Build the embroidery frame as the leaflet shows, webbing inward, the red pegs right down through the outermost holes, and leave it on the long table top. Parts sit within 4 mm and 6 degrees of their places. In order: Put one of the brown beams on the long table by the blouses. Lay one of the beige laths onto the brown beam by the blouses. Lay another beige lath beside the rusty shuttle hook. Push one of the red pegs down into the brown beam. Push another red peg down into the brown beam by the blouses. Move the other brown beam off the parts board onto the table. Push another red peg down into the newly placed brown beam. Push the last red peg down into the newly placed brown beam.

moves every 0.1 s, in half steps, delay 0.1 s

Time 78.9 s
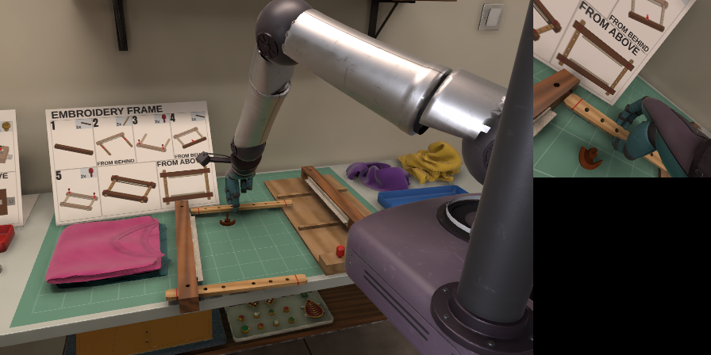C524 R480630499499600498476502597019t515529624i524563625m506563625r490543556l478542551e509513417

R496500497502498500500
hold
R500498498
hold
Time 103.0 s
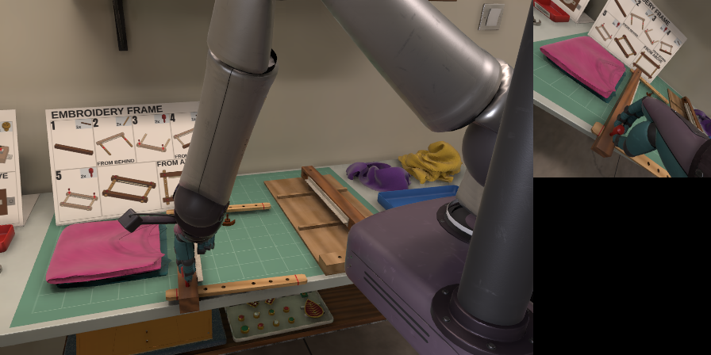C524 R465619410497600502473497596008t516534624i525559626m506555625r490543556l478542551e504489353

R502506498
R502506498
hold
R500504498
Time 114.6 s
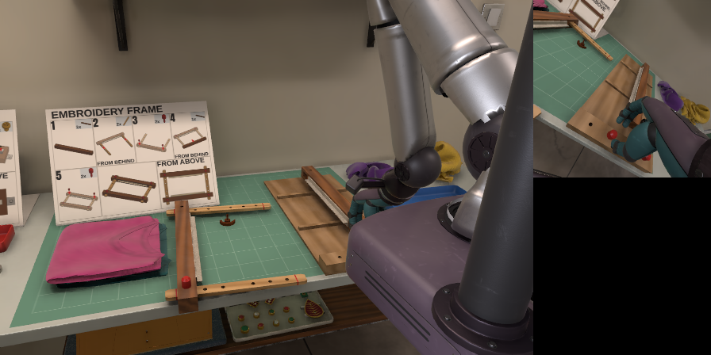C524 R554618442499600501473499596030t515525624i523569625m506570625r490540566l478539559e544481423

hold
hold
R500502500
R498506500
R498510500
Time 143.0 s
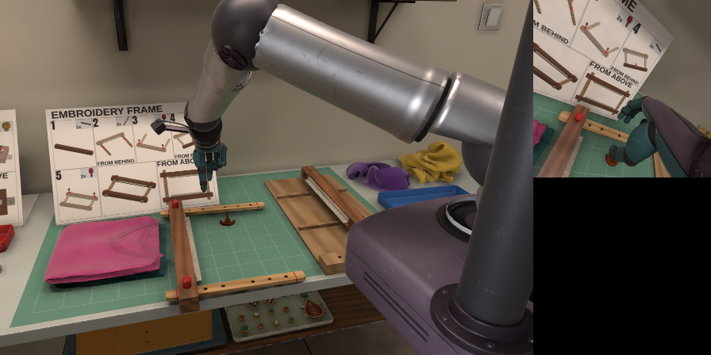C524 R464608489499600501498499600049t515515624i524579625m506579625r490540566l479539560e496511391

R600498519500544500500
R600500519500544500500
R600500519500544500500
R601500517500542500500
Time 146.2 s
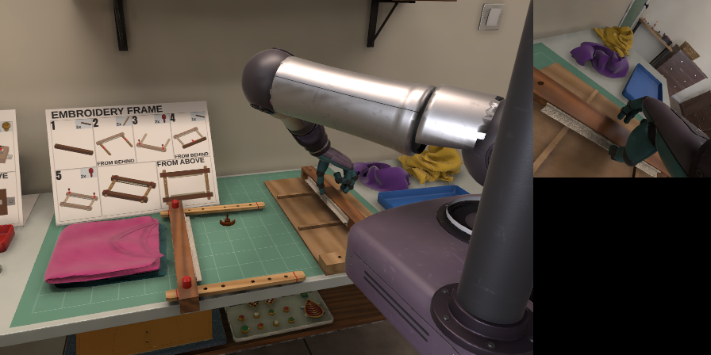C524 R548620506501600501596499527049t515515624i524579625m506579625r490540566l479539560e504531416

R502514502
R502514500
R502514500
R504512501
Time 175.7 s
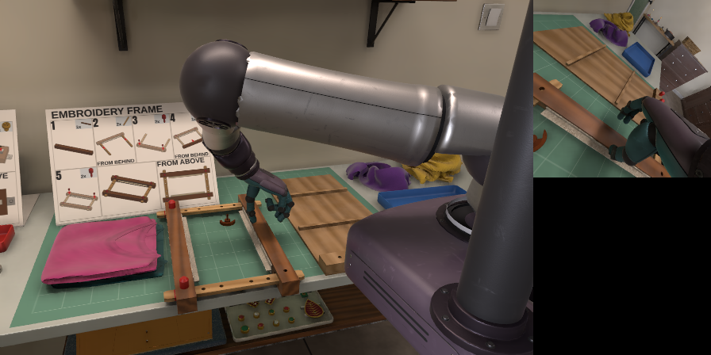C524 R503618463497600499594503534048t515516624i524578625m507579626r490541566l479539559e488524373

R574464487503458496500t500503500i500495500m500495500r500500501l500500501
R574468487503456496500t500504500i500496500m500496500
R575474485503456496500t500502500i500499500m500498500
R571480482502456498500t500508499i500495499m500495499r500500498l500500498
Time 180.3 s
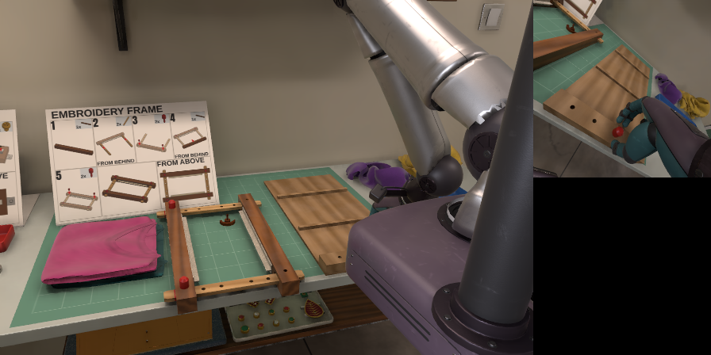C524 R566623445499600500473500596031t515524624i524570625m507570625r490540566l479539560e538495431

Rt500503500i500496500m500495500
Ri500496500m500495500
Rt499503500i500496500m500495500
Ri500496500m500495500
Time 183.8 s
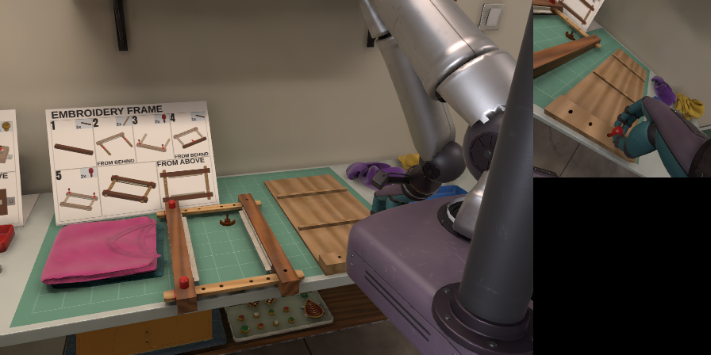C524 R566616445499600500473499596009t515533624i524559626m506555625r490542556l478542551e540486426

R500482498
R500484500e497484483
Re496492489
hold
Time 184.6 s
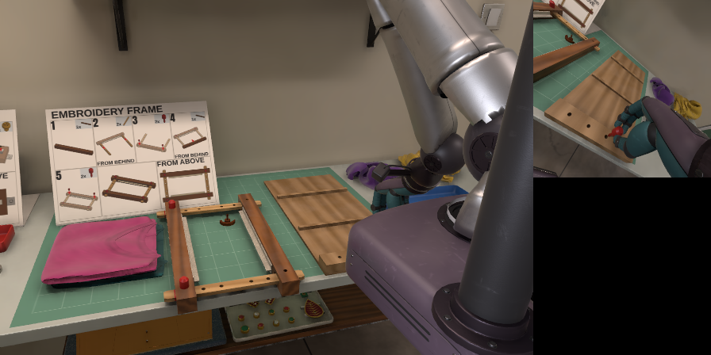C524 R566613445499600500473500596009t514533624i524559625m506555625r490543556l478542551e541482422

R476492516
R457488530
R442486541
R433486547t502514495
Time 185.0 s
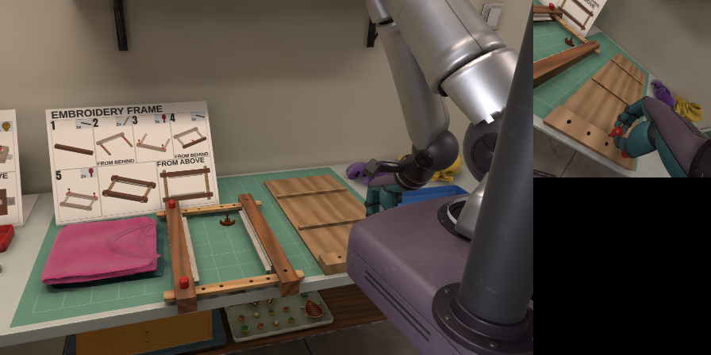C524 R561612448499600500473500596009t513533624i524559625m506555625r490543556l478542551e540480419

R428486551
R426490552
R426494554
R427496554
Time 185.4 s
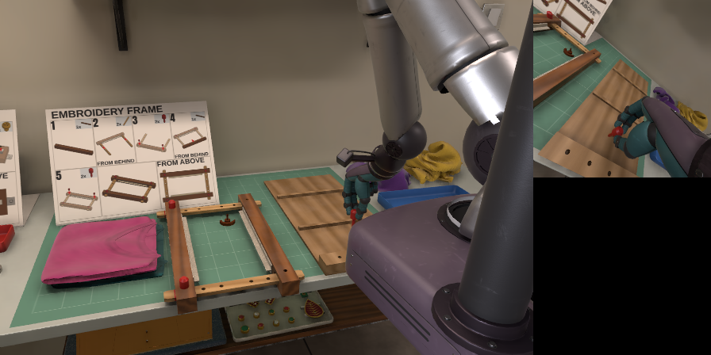C524 R550610456499600500473500596009t514533624i524559625m506555625r490543556l478542551e537476413

R430496553
R428498551e474510488
R428500552e471514492
R427502554
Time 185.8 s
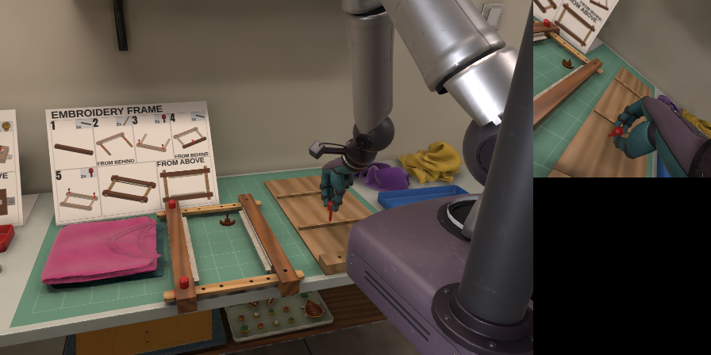C524 R538610465499600500473500596009t514533624i524559625m506555625r490543556l478542551e534477411

R427500554
R426498554
R426498552t503514495
R426498554
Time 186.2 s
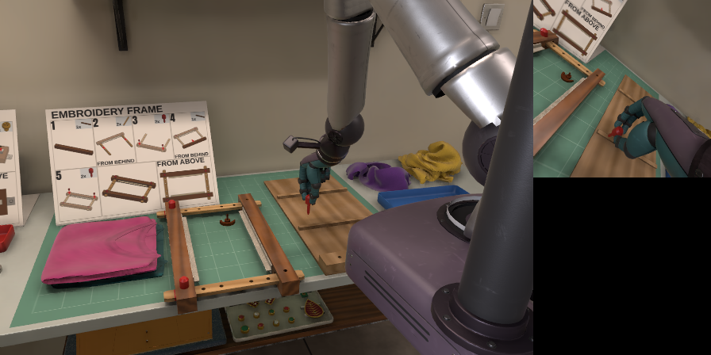C524 R526610474499600500473500596009t514533624i524559625m506555625r490543556l478542551e530479410

R427498556
R427496558
R427496556
R427496556
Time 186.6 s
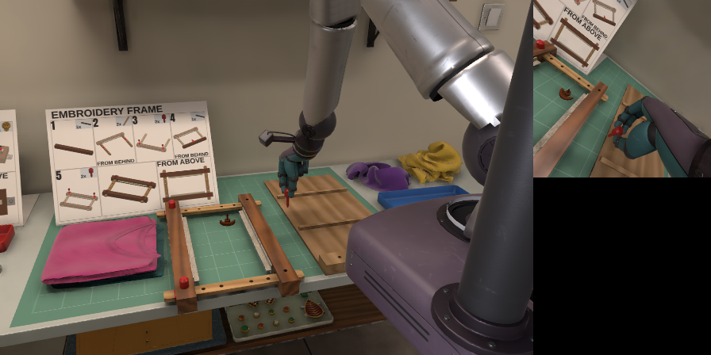C524 R514610483499600500473500596009t515533623i524559625m506555625r490543556l478542551e528482412

R429498555
R431500557
R431504555
R430510553
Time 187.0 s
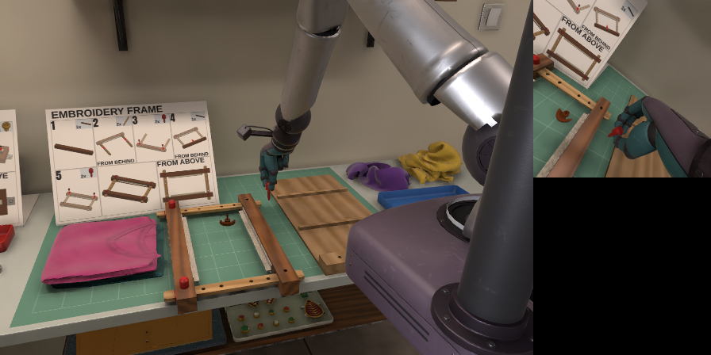C524 R502610492499600500473500596009t515533623i524559625m506555625r490543556l478542551e526486416

R431518547
R441520539
R455518531
R474510519
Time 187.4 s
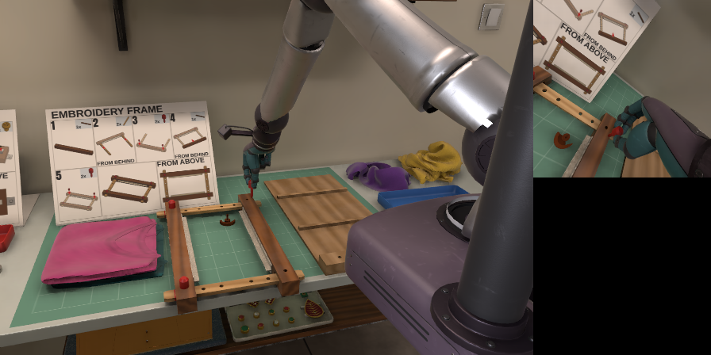C524 R491613500500600500473500596009t515533623i524559625m506555625r490543556l478542551e524494420

hold
R498500502
hold
hold
hold
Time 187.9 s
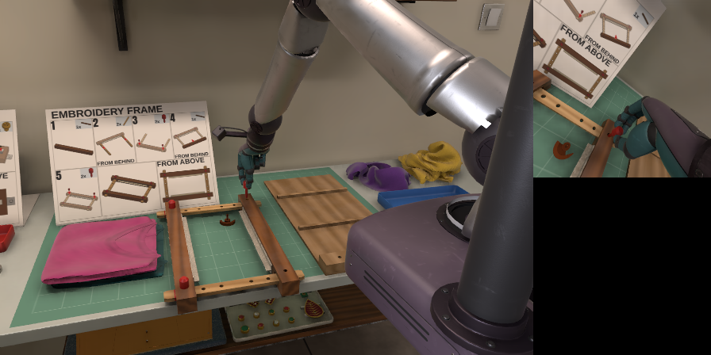C524 R488614502499600500473500596009t515533623i524559625m506555625r490543556l478542551e522497421

R502498500502498500500
hold
R504498503
R504498503502500502500
R504500503504500503500
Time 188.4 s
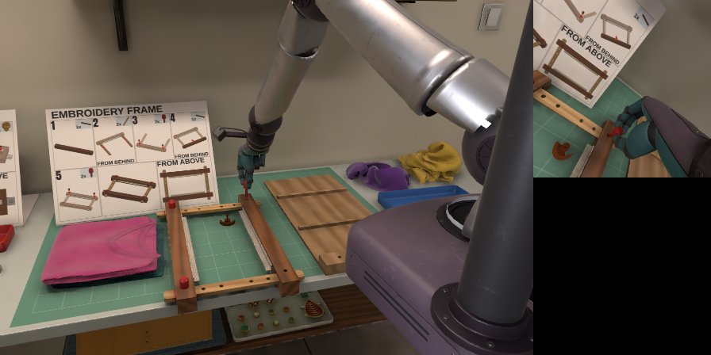C524 R488614502499600501473499596009t515533623i524559625m506555625r490543556l478542551e522497421

hold
R502500500t503514496i498488495
hold
hold
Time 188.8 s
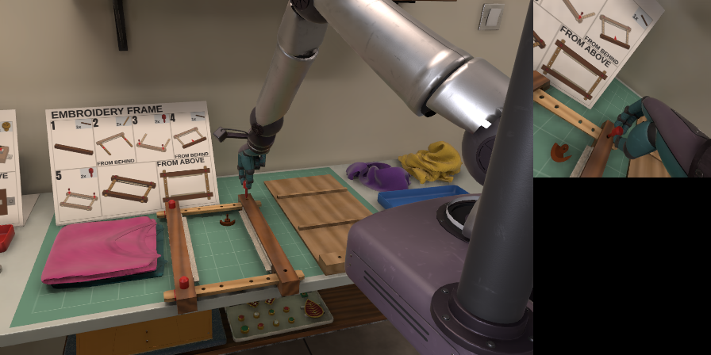C524 R488615503498600502473497596009t515533624i524558625m506555625r490543556l478542551e522497421

hold
Rt502510497i498492497m500498499
hold
hold
hold
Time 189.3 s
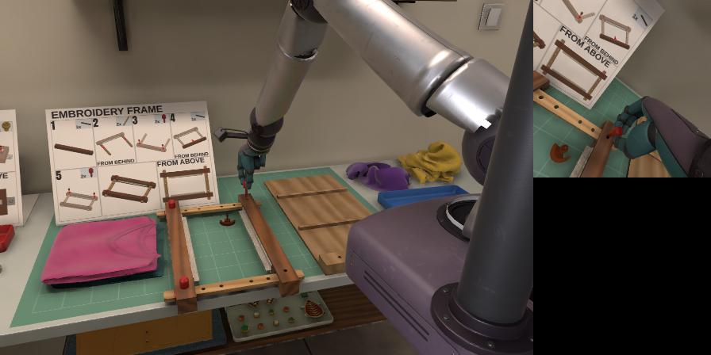C524 R488615503498600502473497596009t515532624i524558625m506554625r490543556l478542551e522497421

R504498499
R504500499
R506502499
R504504499
R504504499
R504504499
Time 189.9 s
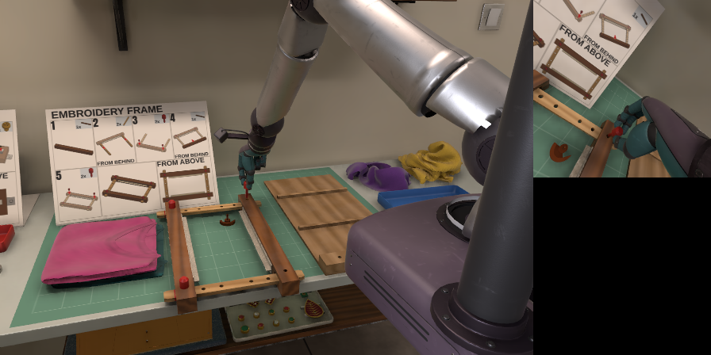C524 R489615503498600502473497596009t515532624i524558625m506554625r490543556l478542551e522498421

hold
R504504499
R502504498
R502506498
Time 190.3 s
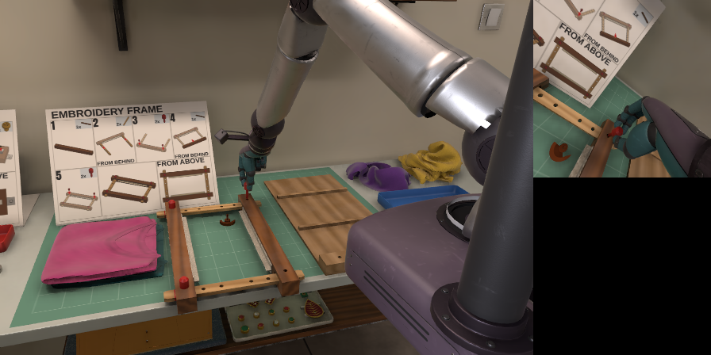C524 R489616503498600502473497596009t515532624i524558625m506554625r490543556l478542551e521498421

hold
R502504498
R502504498
R500504498
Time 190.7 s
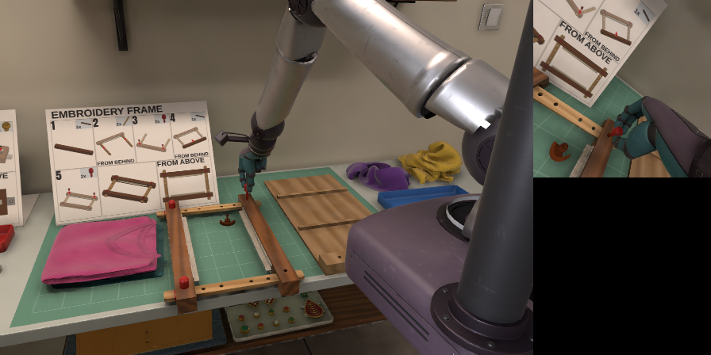C524 R489617503498600502473497596009t515532624i524558625m506554625r490543556l478542551e521499422

R500504498
R500504498
R502504498
R502504498
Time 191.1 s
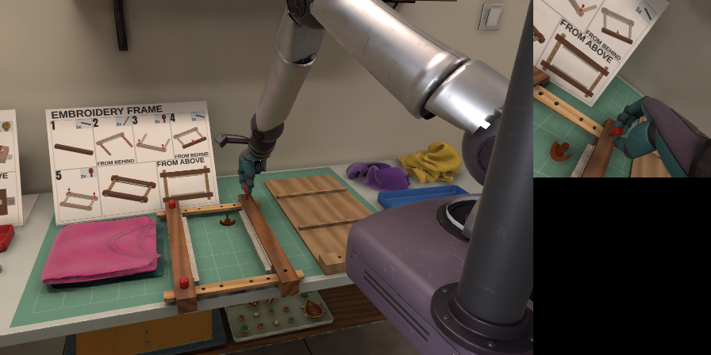C524 R489618503498600502473497596009t515532624i524558625m506554625r490543556l478542551e520500422

R502504498
R502504498
R502504500
R504504501
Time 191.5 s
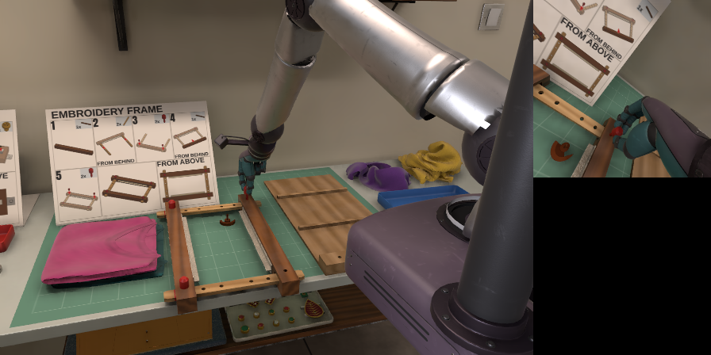C524 R489619503498600503473497596009t515532624i524558625m506554625r490543556l478542551e520500422

R504504501
hold
R502504498
hold
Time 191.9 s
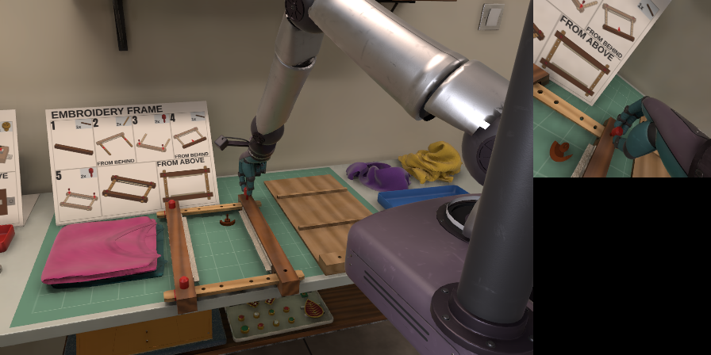C524 R489620503498600502473497596009t515532624i524558625m506554625r490543556l478542551e520501422

R502504498
R502504500
R502504500
R502504502
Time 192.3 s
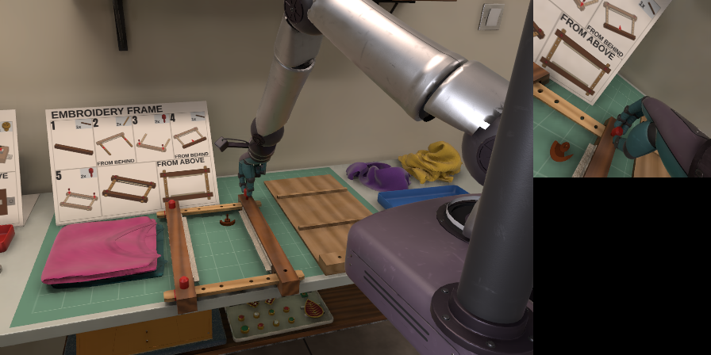C524 R489621503498600502473497596009t515532624i524558625m506554625r490543556l478542551e520502422

R502504500
R502504500
R502504498
R502504498m500499499
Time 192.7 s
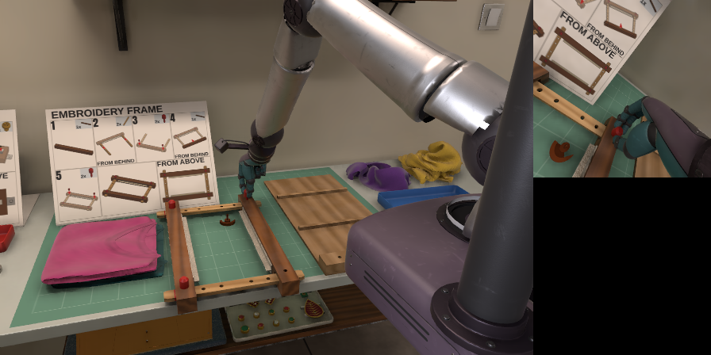C524 R489622503498600502473497596009t515532624i524558625m506554625r490543556l478542551e519502423

R502504498
R502504498
R502504498
R502506498
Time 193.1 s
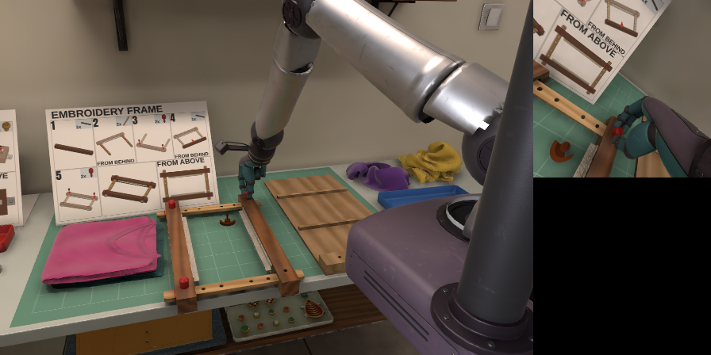C524 R489622503498600502473497596009t515532624i524558625m507555625r490543556l478542551e519503423

R502506500
hold
R502502498
hold
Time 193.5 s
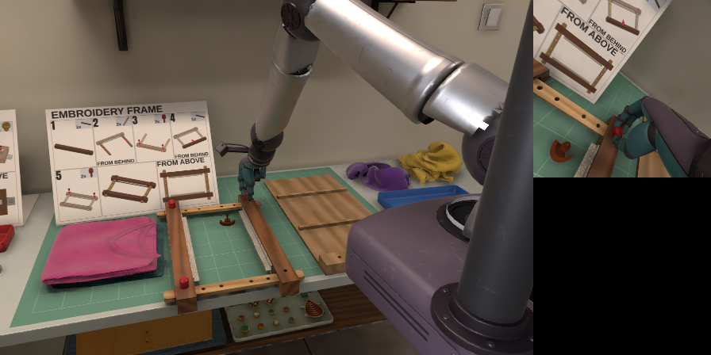C524 R489623503498600502473497596009t515532624i524558625m507555625r490543556l478542551e519504423

hold
hold
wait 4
R502500500
hold
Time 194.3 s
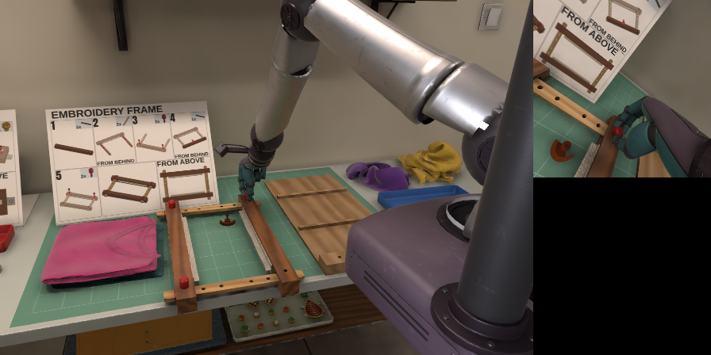C524 R489624503498600502473497596009t515532624i524558625m507555625r490543556l478542551e518504423

R502502498
hold
R502502498
R502504498t502512497i497491497m500498500
Rt502514496i497490496m500497499
Rt502515495i497489496
Ri498489496
hold
R502504498
R502506498
hold
R502498498
hold
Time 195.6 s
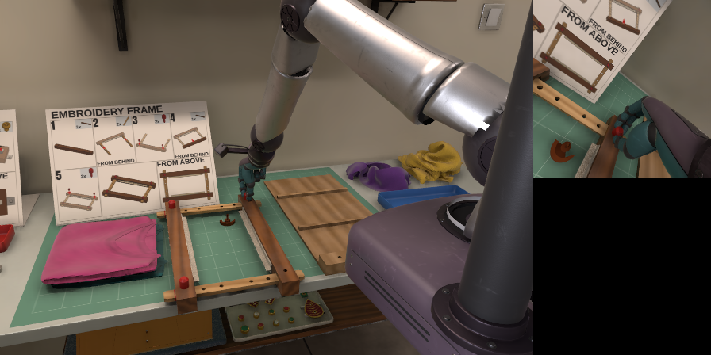C524 R489624503498600503473497596009t515533624i524558625m507554625r490543556l478542551e518505423

hold
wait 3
Rt501510497i499493497m500498499
R502498498t500502500i500498500m500499500
Rt500498500i500502500m500502500
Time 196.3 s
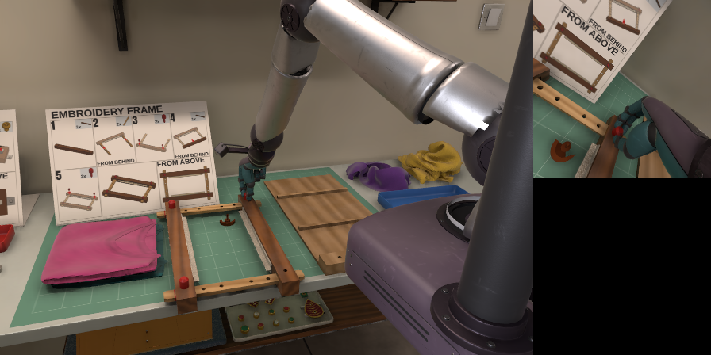C524 R489624503498600503473497596009t515533624i524559625m507555625r490543556l478542551e518504423

Rt500496500i499504500m500504500
Rt500494500i500507500m500510500r500499501l500500501
Rt500490500i500510500m500516500r500498503l500498504
Rt500495500i500507500m500512500r500499503l501497504
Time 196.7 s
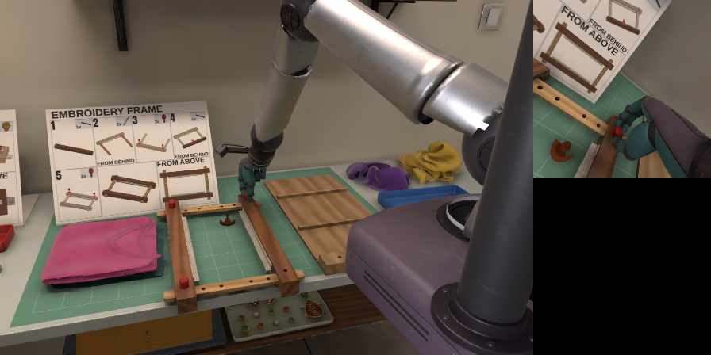C524 R489624503498600502473497596017t515529624i523563625m507559625r490543556l478542551e518504423

Rm500506500r500498506l500499504
Rr500500504l501500502
Rr500499503l500500502
Rt500500501r500500502
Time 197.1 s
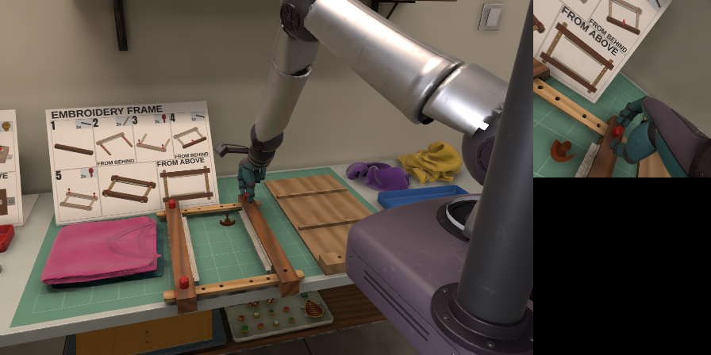C524 R489624503498600502473497596032t515524624i524570625m507570625r490541562l478540555e518504423

Rr500500502l500500502
Rr500500502
Rr500500502l501500502
R502496498
R502492498r500500501
R502486498l500500501
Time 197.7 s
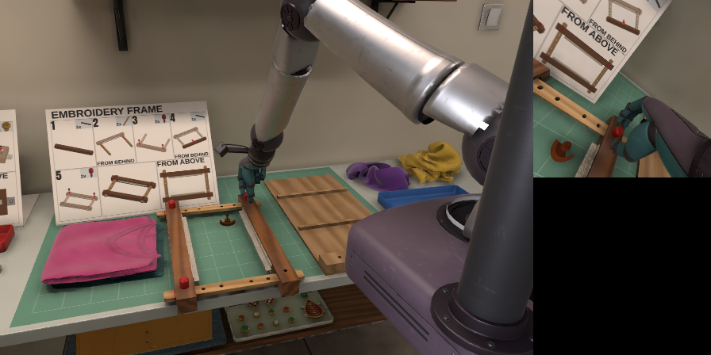C524 R489624503498600502473497596031t515524625i524570625m507570625r490541565l479539558e518504423

R502480500
R504476501
R504472499
R504472499
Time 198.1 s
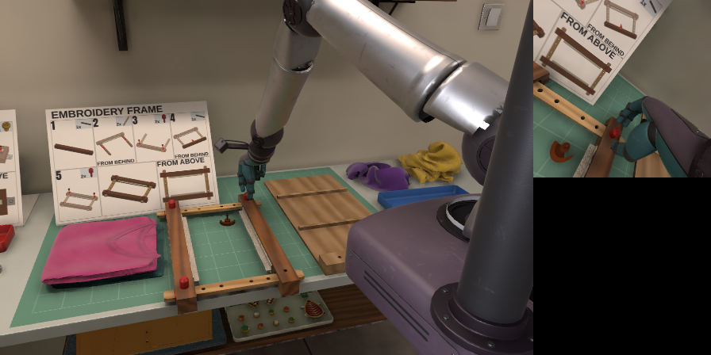C524 R489621503498600503473497596032t515524625i524570625m507570625r490541566l478539559e519502422

R505470497
R504474499
R502476498
hold
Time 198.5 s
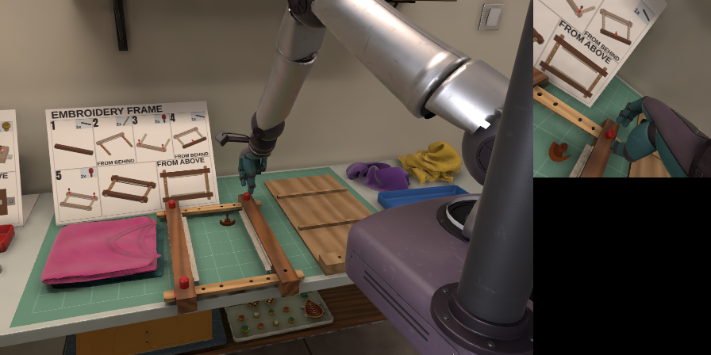C524 R489616503498600503473497596032t515524625i524570625m507570625r490541566l478539559e521499422

hold
R502496500
R502496500
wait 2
R514492491i500501500
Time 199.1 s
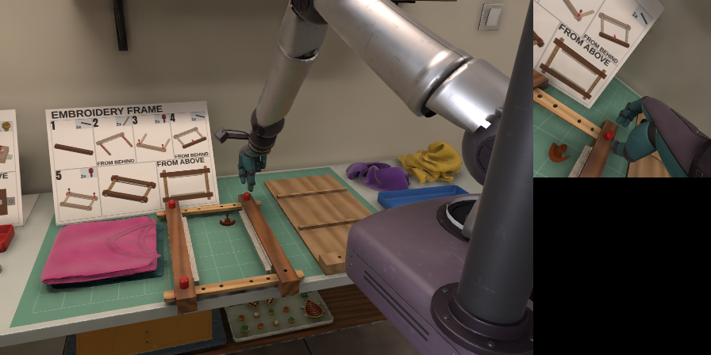C524 R489615503498600502473497596032t515524625i524570625m507570625r490541566l478539559e522498421

R529488479
R552480466498500500500
R570476455496500499500
R582478451
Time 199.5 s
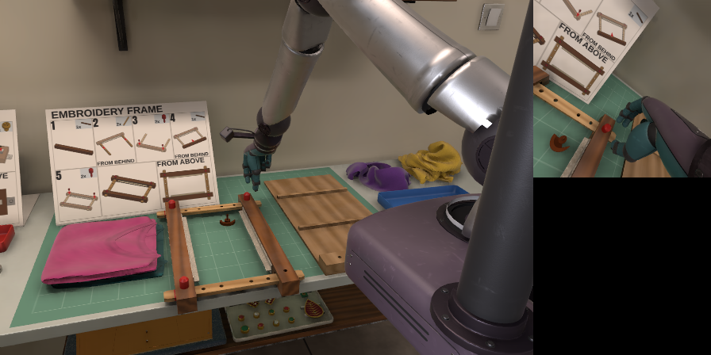C524 R494613500498600502473497596032t515524625i524570625m507570625r490541566l478539559e523495420

R586484448
R586492448
R589496447
R589498445
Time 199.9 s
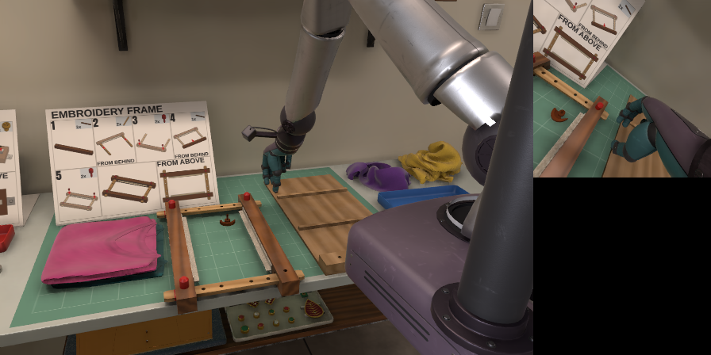C524 R507611492499600501473499596032t515524625i524571625m507570625r490541566l478539559e528487418

R589498445
R589498443
R591498443
R591498443e524480495
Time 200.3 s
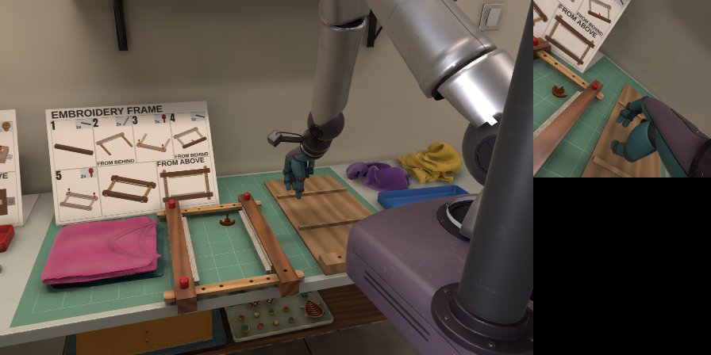C524 R521611483499600501473499596032t515524625i524571625m507570625r490541566l478539559e532482416

R589500445e523482497
R589500445
R589502447
R589502447
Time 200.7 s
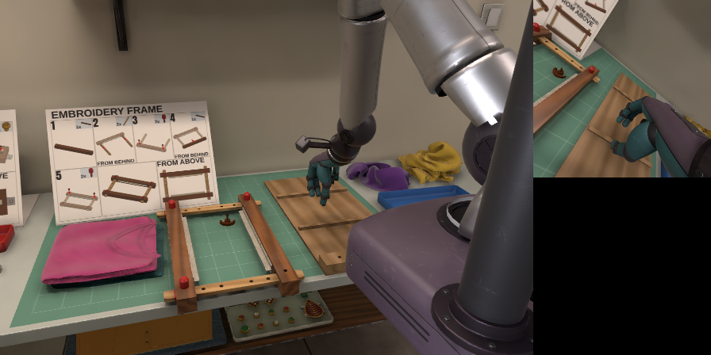C524 R535611474499600501473499596032t515524625i524571625m507570625r490541566l478539559e536479415

R588500449
R587498446
R589498445
R589498443
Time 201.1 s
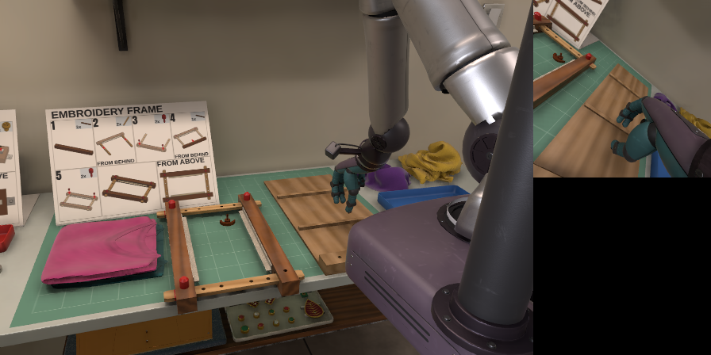C524 R549611466499600501473499596032t515524625i524571625m507570625r490541566l478539559e541477417

R589500443
R587504444e535506528
R586512448
R583524452
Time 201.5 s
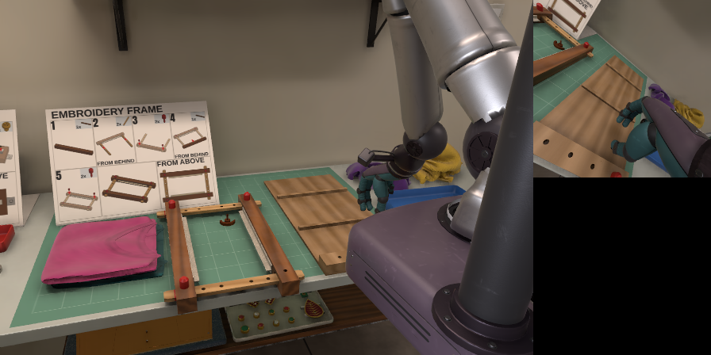C524 R563611458499600501473499596032t515524625i524571625m507570625r490541566l478539559e548477420

R580534457
R567536463
R553532472
R532522482
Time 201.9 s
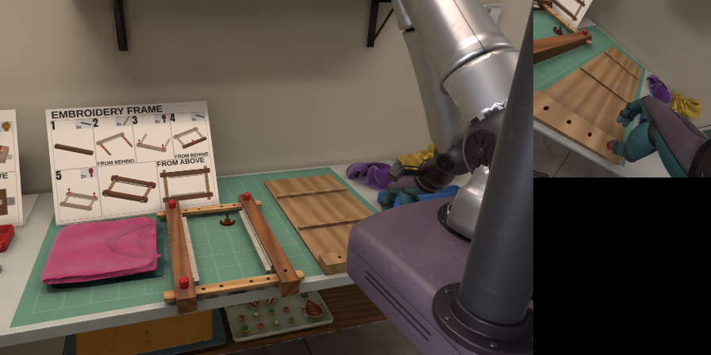C524 R575616451499600501473499596032t515524625i524571625m507570625r490541566l478539559e554483429

hold
R507504495
hold
hold
